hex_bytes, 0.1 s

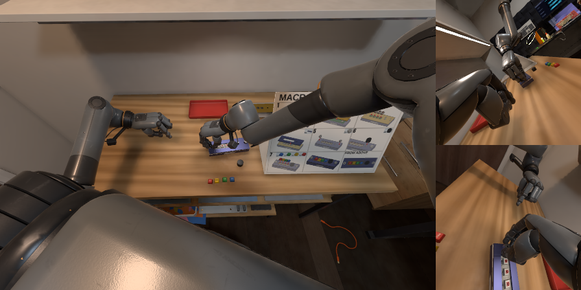R -27 551 369, 0 100 0, -94 0 34, 6, tips 17 35 123, 25 60 124, 6 57 124, -14 43 56. L -195 529 406, 53 85 6, -84 53 -10, 0, tips 23 -44 81, 23 -47 124, 6 -44 75, -13 -41 67. Head 22 56. Camera 595, 0 83 56, 100 0 0

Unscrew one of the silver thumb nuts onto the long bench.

7FC80080E800800800FFF800800800800800800800800800800800800800800800800800800FFF800800800800800800800800800800800800800800
